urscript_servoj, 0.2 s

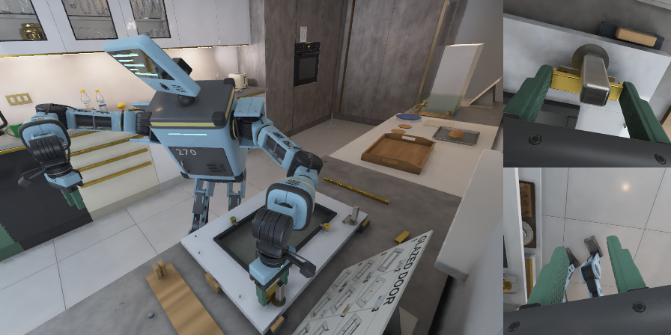R joints 146 57 -116 111 -77 83 -115, 473 -301 163, 0 0 -100, -26 -97 0, 40. L joints 101 45 -66 67 -106 95 -108, 615 396 64, 0 0 -100, 81 -59 0, 69. Torso joints 388. Base. Camera 972 437 610, -86 -19 -47, -19 98 -5
servoj([2.5555, 0.9922, -2.0285, 1.9394, -1.3406, 1.4428, -2.0089]) # right
rq_move(162) # right
servoj([1.7545, 0.7794, -1.1476, 1.1623, -1.8517, 1.6619, -1.8779]) # left
rq_move(95) # left
set_torso([0.388])
set_base([0.000, 0.000, 0.0000])

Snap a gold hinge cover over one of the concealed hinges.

servoj([1.7468, 0.7788, -1.1492, 1.1608, -1.8541, 1.6525, -1.8784]) # left
rq_move(113) # left
set_base([0.000, 0.000, 0.0002])
